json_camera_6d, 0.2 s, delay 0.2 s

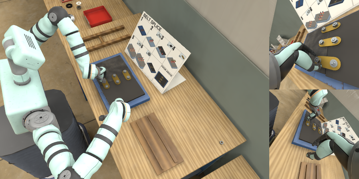R -75 104 998, 0 55 83, -3 -83 55, 17, tips 13 19 105, 13 60 105, 5 36 62. L -185 -65 1216, 1 56 83, -31 79 -53, 19, tips 13 -18 104, 13 -62 105, 6 -37 62. Base. Camera 1887, 0 -55 -83
{"right": {"position": [-0.075, 0.104, 0.998], "rotation": [-1.000, 0.025, -0.019, -0.031, -0.834, 0.551], "gripper": 0.017, "thumb": [0.013, 0.019, 0.105], "index": [0.013, 0.060, 0.105], "middle": [0.005, 0.036, 0.062]}, "left": {"position": [-0.185, -0.065, 1.216], "rotation": [0.951, 0.252, -0.178, -0.309, 0.789, -0.531], "gripper": 0.019, "thumb": [0.013, -0.018, 0.104], "index": [0.013, -0.062, 0.105], "middle": [0.006, -0.037, 0.062]}, "base": [0.000, 0.000, 0.000]}

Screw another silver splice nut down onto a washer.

{"right": {"position": [-0.075, 0.104, 0.998], "rotation": [-1.000, 0.025, -0.019, -0.032, -0.834, 0.551], "gripper": 0.017, "thumb": [0.013, 0.019, 0.105], "index": [0.013, 0.060, 0.105], "middle": [0.005, 0.037, 0.062]}, "left": {"position": [-0.184, -0.064, 1.215], "rotation": [0.983, 0.149, -0.105, -0.182, 0.821, -0.541], "gripper": 0.019, "thumb": [0.013, -0.018, 0.104], "index": [0.013, -0.062, 0.105], "middle": [0.006, -0.037, 0.062]}, "base": [0.000, 0.000, 0.000]}
